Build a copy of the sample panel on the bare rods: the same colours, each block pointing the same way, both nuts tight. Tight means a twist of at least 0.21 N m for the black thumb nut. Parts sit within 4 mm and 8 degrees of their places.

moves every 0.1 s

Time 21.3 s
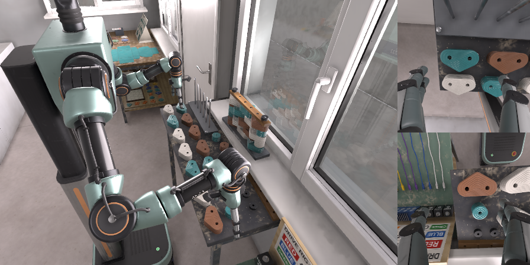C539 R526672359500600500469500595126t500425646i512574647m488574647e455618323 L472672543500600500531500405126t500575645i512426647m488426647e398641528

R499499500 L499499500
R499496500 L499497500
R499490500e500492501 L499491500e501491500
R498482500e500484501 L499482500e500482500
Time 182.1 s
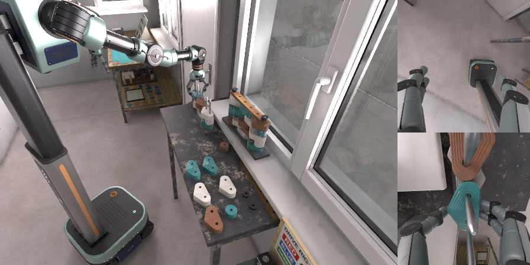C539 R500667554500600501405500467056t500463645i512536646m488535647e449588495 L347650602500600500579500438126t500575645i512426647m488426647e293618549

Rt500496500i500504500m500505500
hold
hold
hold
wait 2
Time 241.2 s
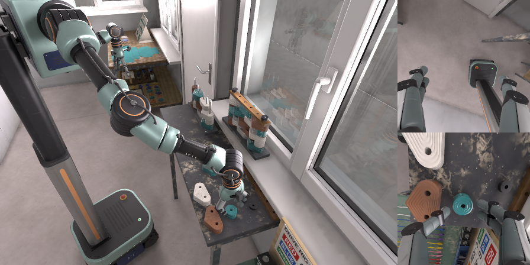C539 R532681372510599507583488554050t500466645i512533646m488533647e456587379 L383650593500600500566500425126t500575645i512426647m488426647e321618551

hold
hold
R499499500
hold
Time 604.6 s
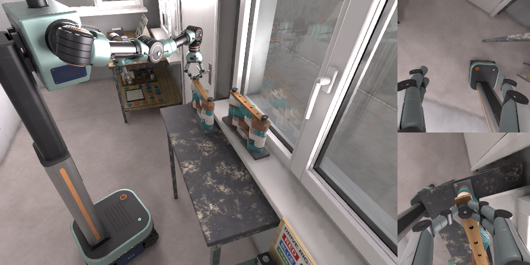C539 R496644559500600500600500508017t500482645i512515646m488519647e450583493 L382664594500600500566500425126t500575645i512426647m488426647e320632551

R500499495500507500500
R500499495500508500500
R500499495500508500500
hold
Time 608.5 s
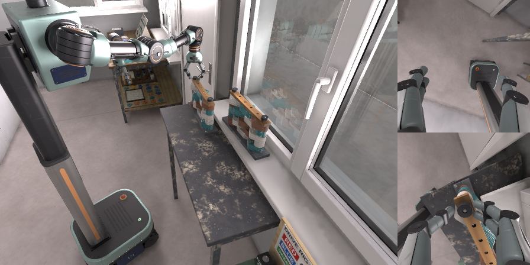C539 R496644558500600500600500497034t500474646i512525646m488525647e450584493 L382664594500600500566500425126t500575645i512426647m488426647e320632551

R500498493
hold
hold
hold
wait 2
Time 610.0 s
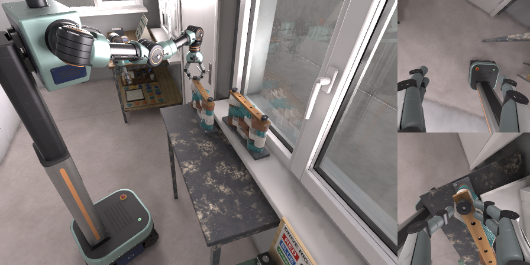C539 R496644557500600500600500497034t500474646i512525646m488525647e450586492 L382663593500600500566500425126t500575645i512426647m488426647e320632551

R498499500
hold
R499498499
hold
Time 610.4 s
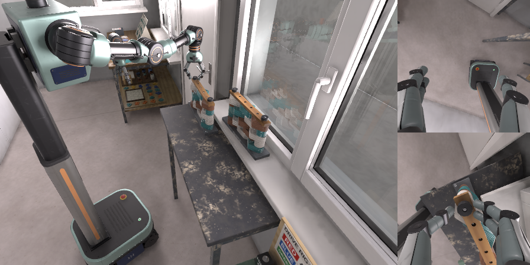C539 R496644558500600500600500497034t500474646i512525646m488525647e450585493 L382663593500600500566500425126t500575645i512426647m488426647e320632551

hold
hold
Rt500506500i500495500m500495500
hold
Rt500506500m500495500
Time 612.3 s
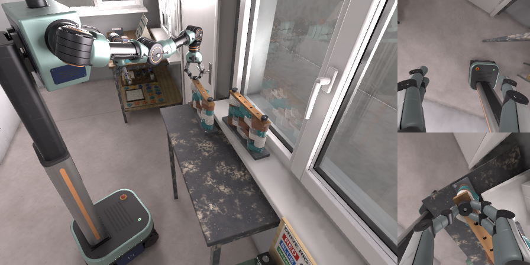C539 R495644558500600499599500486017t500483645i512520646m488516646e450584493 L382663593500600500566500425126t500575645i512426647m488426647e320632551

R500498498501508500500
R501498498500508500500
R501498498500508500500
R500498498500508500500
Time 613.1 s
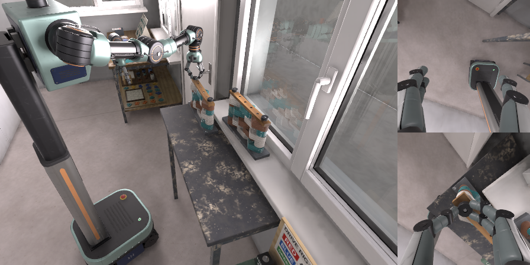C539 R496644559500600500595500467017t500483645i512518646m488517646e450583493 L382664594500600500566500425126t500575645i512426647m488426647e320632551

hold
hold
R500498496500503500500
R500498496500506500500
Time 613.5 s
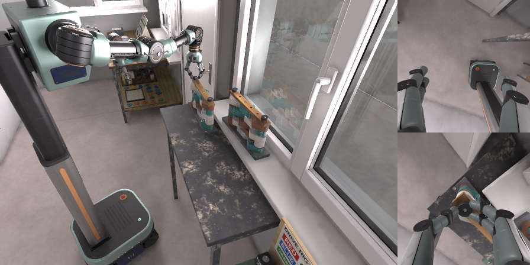C539 R496644559499600500594500466017t500483645i512518646m488517646e450583493 L382664594500600500566500425126t500575645i512426647m488426647e320632551

R500498496500508500500
R500498496500508500500
R500498496500508499500
R499499495500509499500
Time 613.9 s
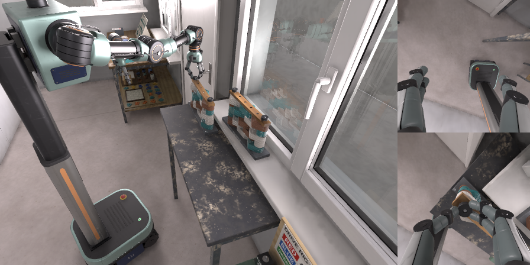C539 R496644559500600500590500456017t500483645i512517646m488517646e450583493 L382664594500600500566500425126t500575645i512426647m488426647e320632551

R499499495500509500500
R499499495500508501500i500482492m500480492
R499499495500508500500
R499499495500509500500
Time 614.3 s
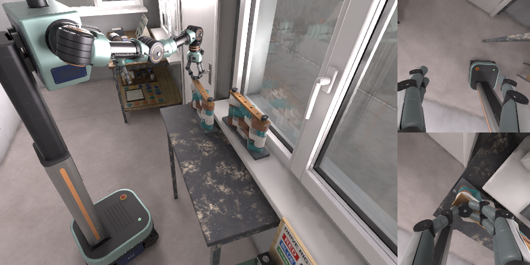C539 R496644559500600500585500448017t500483645i512517646m488518646e450584493 L382664594500600500566500425126t500575645i512426647m488426647e320632551

R499498495500509500500
R499498495500509500500
hold
hold
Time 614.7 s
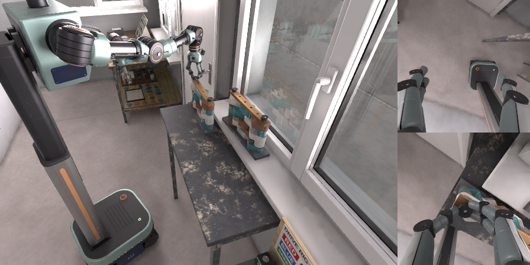C539 R496644559500600500580500440018t500483645i512516646m488519646e450584493 L382664594500600500566500425126t500575645i512426647m488426647e320632551

Ri500484493m500478491
hold
R498498496500500500500
hold
hold
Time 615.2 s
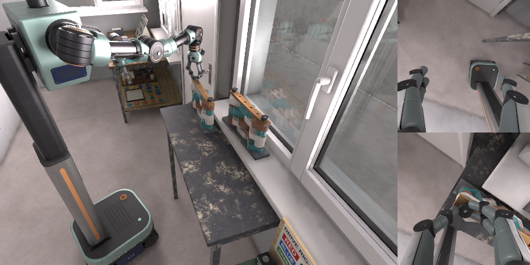C539 R496644559500600500581500441018t500483645i512516646m488519646e450583493 L382664594500600500566500425126t500575645i512426647m488426647e320632551

hold
Rt500522490i500486495m500480493
Rt500510497i500494498m500491498
Rt500499500i500501500m500501500
Rt500498500i500502500m500502500
Rt500497500i500503500m500502500
Rt500497500i500504500m500503500
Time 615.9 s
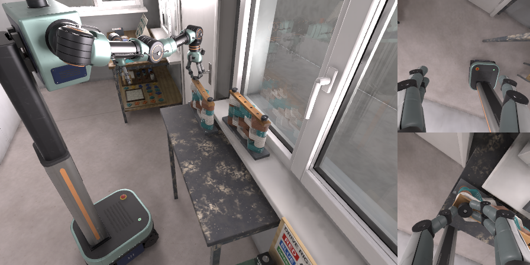C539 R496644559500600500580500440024t500480646i512519646m488522647e450583493 L382664594500600500566500425126t500575645i512426647m488426647e320632551

Rt500489500i500511500m500509500
Ri500513500m500507500
Ri500508500
Ri500502500
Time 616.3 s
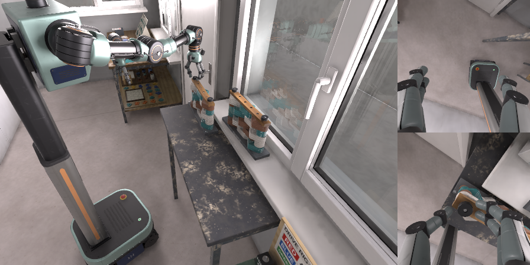C539 R496644559500600500580500440043t500470646i512531646m488529647e450583493 L382663593500600500566500425126t500575645i512426647m488426647e320632551

hold
hold
R499497497 L500497499
R499491497e501491500 L499491499e502493500
R499483497e501482500 L499483499e502484500
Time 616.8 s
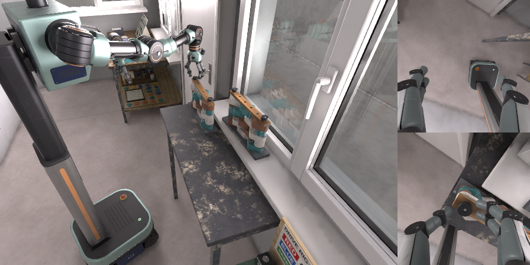C539 R496643559500600500580500440044t500469646i512530646m488529647e450582493 L382663594500600500566500425126t500575645i512426647m488426647e320631551

R499476497e501476500 L499477498e502479500
R499475497e501476500 L500475498e503478501
R498478497e501477500 L500477498e503480500
R499483497e501477500 L500483499e502481498
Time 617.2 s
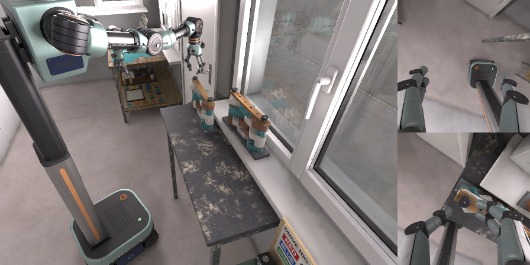C539 R496634559500600500580500440044t500469646i512530646m488529647e450574493 L382654593501600500566500425126t500575645i512426647m488426647e320622552

hold
hold
hold
hold
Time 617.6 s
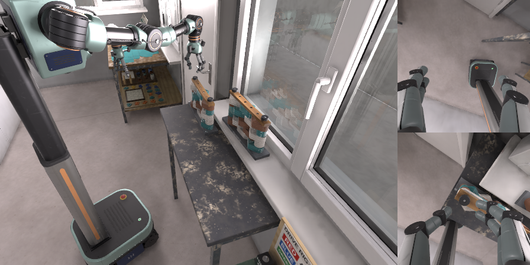C539 R496631559500600500580500440044t500469646i512530646m488529647e450571493 L382651594500600500566500425126t500575645i512426647m488426647e320619551

hold
R500498494
R501499490500499500500 L499498498
R503500484500498500500
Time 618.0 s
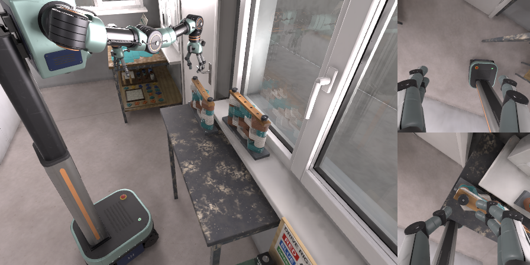C539 R496631558500600500580500440044t500469646i512530646m488529647e450573492 L382651594500600500566500425126t500575645i512426647m488426647e320619551

R505501481501497499500
R507502476501496499500
R509502472500496500500
R510503468500495500500
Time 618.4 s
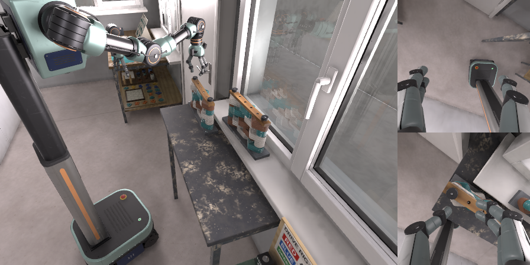C539 R500632549501600501583500445044t500469646i512530646m488529647e448585487 L382651593500600500566500425126t500575645i512426647m488426647e320619551

R510503467500495499500
R510503467500495499500
R510503468500495499500
R511504467500495499500
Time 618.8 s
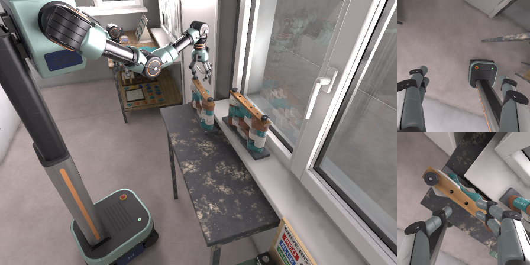C539 R504634536502600502587499451044t500469646i512530646m488529647e449594479 L382651593500600500566500425126t500575645i512426647m488426647e320619551

R511504467499494499500
R511504467499494499500
R510505467500494499500
R510505467500495499500
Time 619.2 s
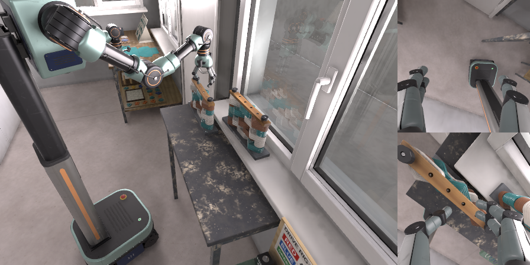C539 R509636522504600502591497459044t500469646i512530646m488529647e450601470 L382651593500600500566500425126t500575645i512426647m488426647e320619551

R510504468500495500500
R510503468500494500500
R509503468500494500500
R508503470499494500500
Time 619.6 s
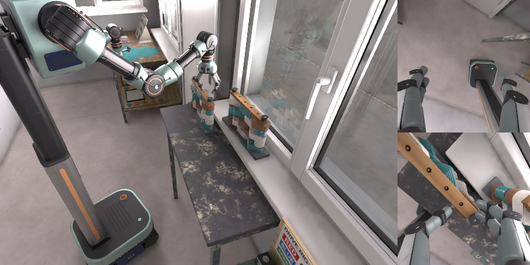C539 R513638511504600502594497466044t500469646i512530646m488529647e453605460 L382651593500600500566500425126t500575645i512426647m488426647e320619551

R507503475499495501500
R505503481499496502500
R503504486499497502500
R501505492499498502500
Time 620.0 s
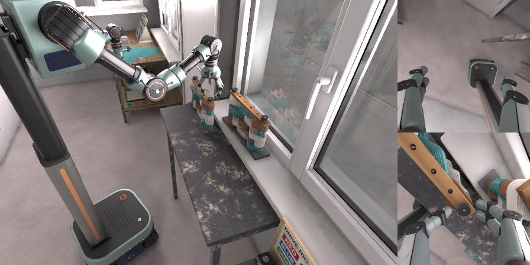C539 R516640501502600501596498472044t500469646i512530646m488530647e456606453 L382651593500600500566500425126t500575645i512426647m488426647e320619551

R500505496
R500503498500500501500
hold
hold
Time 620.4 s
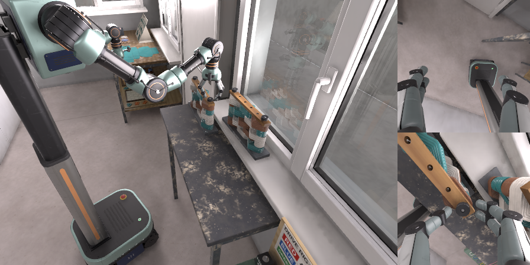C539 R517642500500600501596500473044t500469646i512530646m488530647e456606453 L382651593500600500566500425126t500575645i512426647m488426647e320619551

hold
hold
hold
R499499500
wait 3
R498501498
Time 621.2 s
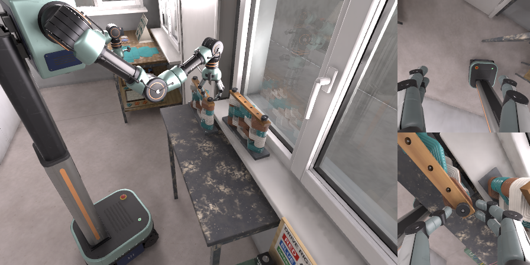C539 R517642500500600501596500473044t500469646i512530646m488530647e456606453 L382651593500600500566500425126t500575645i512426647m488426647e320619551

R497504497
R497505496
R498503497
R499501498
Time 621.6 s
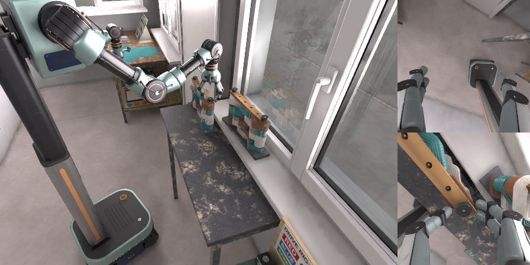C539 R516643499500600501596500473044t500469646i512530646m488530647e455607452 L382651593500600500566500425126t500575645i512426647m488426647e320619551

R499500498
hold
hold
R498499499t500505499i500496500m500495499
R497500499t500506499i500495500m500494499
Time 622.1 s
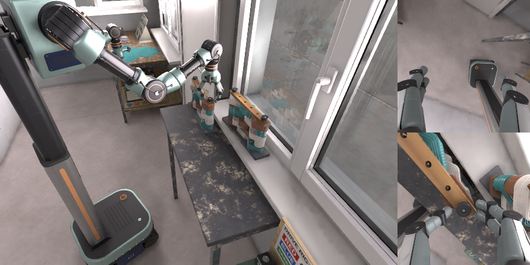C539 R516644499500600501596500473042t500470646i512529646m488529647e455607452 L382651593500600500566500425126t500575645i512426647m488426647e320619551

Ri500495500
Rt500504500i500495500m500496500
Rt500504500i500495500m500496500
Rt500504500i500495500m500496500
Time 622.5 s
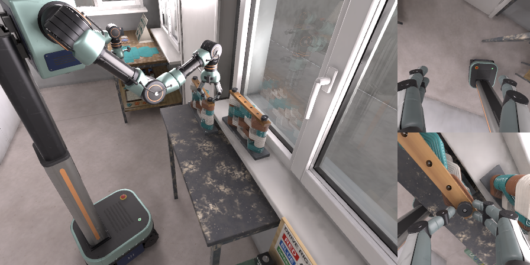C539 R515644499500600501596500473029t500476645i512523646m488523646e455608452 L382651593500600500566500425126t500575645i512426647m488426647e320619551

Rt500504500i500495500m500496500
Rt500504500i500495500m500496500
Rt500504500i500498500m500496500
R499499499500501500500t500499500i500501500m500496500
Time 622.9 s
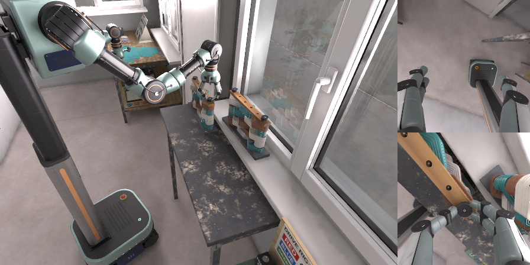C539 R515644499500600501596500473022t500480645i512520647m488519647e455608452 L383651593500600500566500425126t500575645i512426647m488426647e320619551

R499499499500503500500t500506498i500494498m500496499
R500499499500504500500t500516494i500486495m500489496
R499499499500505500500t500519493i500484495m500487495
R499499499500505500500t500518493m500487495
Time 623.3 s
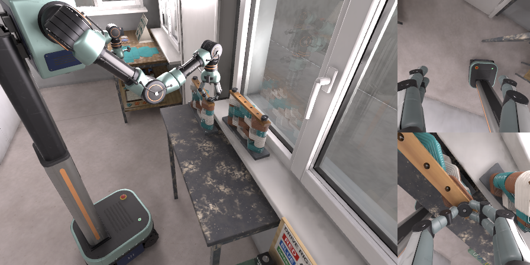C539 R515644499500600500594500467019t500482645i512518646m488517646e455608452 L382651593500600500566500425126t500575645i512426647m488426647e320619551

R500499499500505500500t500520491i500484494m500485494
R500499499500506500500t500522490i500482493m500483493
R500499499500506500500t500525488i500480492m500481492
R500498499500505500500
